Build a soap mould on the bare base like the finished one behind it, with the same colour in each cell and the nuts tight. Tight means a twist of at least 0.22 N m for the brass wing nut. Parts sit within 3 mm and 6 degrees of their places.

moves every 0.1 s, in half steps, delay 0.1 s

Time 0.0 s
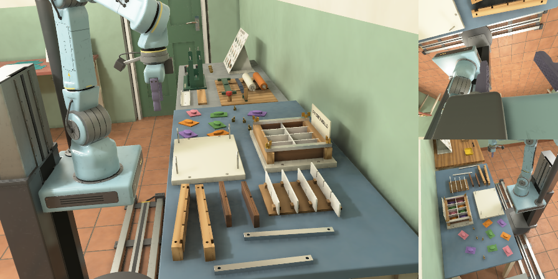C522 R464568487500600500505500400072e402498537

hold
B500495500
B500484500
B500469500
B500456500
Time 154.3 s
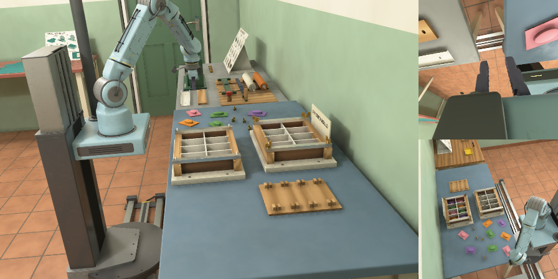C522 R472626721499600500510500401028e441518673

R487506405500476500500
R488514409500478500500
R490534427500482500500
R492552449500488498500
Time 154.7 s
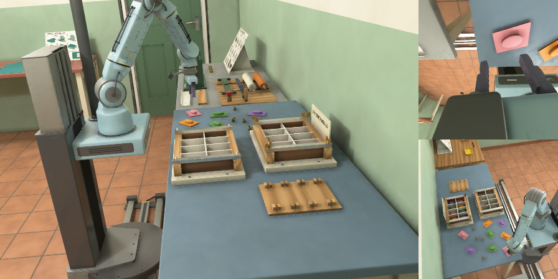C522 R470628701499600500526500403056e439513662

R497556474500494500500
R498548490
R500532498
R498514502
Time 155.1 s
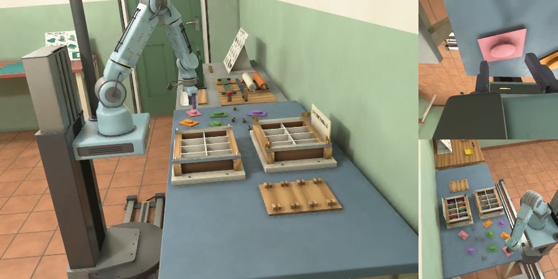C522 R469639695499600500530500405058e444517663

R500504500
hold
hold
hold
R504508501500500498500
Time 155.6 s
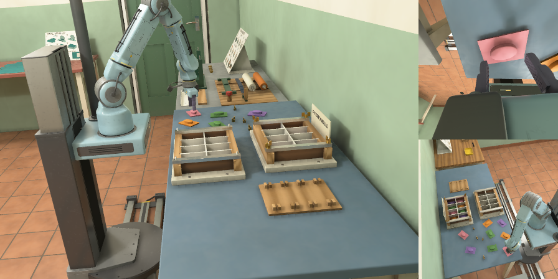C522 R469640695499600500530500405058e445518664

R509518502
R506524499500500498500
R503526495
R501518496
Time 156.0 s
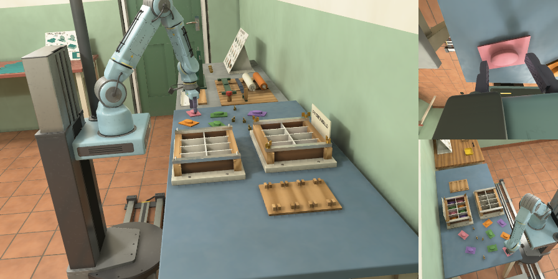C522 R470644695500600500530500405058e447520667

R502508498
hold
R500500498500500500460
R500500500500500500460
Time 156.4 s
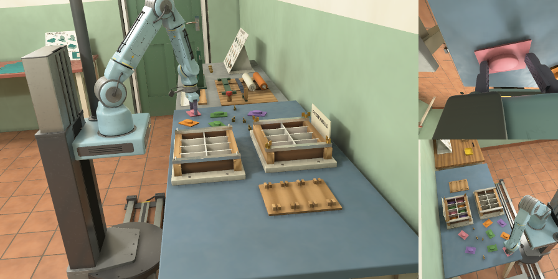C522 R470646695501600500530500405058e448521668

R500500500500500500460
R500500500500500500460
R500500500500500500490
R500500500500500500490
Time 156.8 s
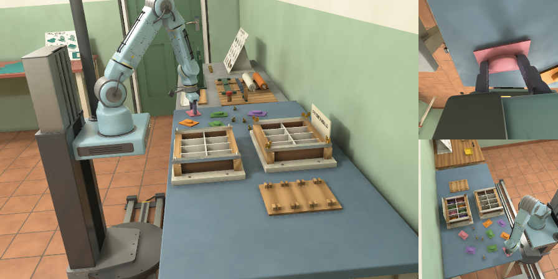C522 R470646695500600500530500405046e448521668

R500498500500500500490
R500486500
R500474500
R500470500
